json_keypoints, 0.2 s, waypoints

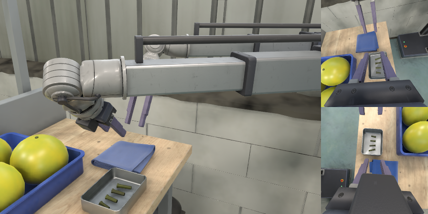R 711 319 1077, 2 52 -86, 100 -4 0, 36. L 694 456 1112, 7 -71 -70, -100 -1 -10, 35. Camera 349 963 1402, 37 -86 -35, -92 -40 1
{"right": {"points": [708.5, 256.9, 1179.6, 682.8, 320.1, 1077.0, 738.7, 318.1, 1077.0]}, "left": {"points": [685.3, 540.8, 1196.9, 666.4, 455.9, 1109.7, 721.6, 456.3, 1115.0]}}

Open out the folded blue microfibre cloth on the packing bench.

{"right": {"points": [708.3, 256.7, 1151.9, 682.7, 320.1, 1049.4, 738.6, 318.1, 1049.4]}, "left": {"points": [685.6, 540.8, 1169.0, 666.6, 456.0, 1081.8, 721.8, 456.3, 1087.1]}}
